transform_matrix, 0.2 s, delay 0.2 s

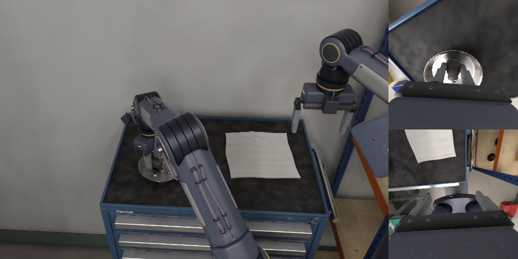R 377 25 295, 0 0 -100, 0 -100 0, 110. L 487 478 43, 0 0 -100, 87 -49 0, 35. Camera -370 301 891, 77 4 -64, 6 -100 1
right matrix: 1.000 0.000 -0.002 0.377 0.000 -1.000 -0.002 0.025 -0.002 0.002 -1.000 0.295; gripper: 0.110
left matrix: 0.486 0.874 -0.004 0.487 0.874 -0.486 -0.001 0.478 -0.003 -0.003 -1.000 0.043; gripper: 0.035

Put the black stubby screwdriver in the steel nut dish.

right matrix: 1.000 0.000 -0.001 0.377 0.000 -1.000 -0.001 0.025 -0.001 0.001 -1.000 0.295
left matrix: 0.486 0.874 0.003 0.487 0.874 -0.486 -0.003 0.479 -0.001 0.004 -1.000 0.043; gripper: 0.052
